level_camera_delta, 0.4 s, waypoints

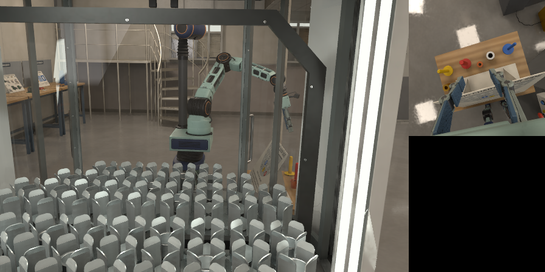R 488 417 1985, 29 96 -1, -6 0 -100, 63. Base. Camera 779, 0 23 97, 100 -2 0

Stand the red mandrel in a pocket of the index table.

R542562555497540490501 B500500500
